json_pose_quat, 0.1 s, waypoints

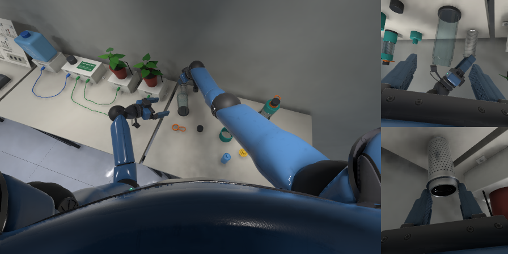R 780 -11 125, 48 29 -83, -53 85 0, 48. L 558 115 176, 46 -73 -50, 85 53 0, 94. Base. Camera 93 -4 850, 44 -3 -90, -7 -100 0
{"right": {"position": [0.780, -0.011, 0.125], "rotation": [0.282, -0.262, 0.920, 0.080], "gripper": 0.048}, "left": {"position": [0.558, 0.115, 0.176], "rotation": [0.437, 0.418, 0.759, -0.242], "gripper": 0.094}, "base": [0.000, 0.000, 0.000]}

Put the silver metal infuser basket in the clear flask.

{"right": {"position": [0.777, -0.013, 0.140], "gripper": 0.038}, "base": [0.000, 0.000, 0.001]}
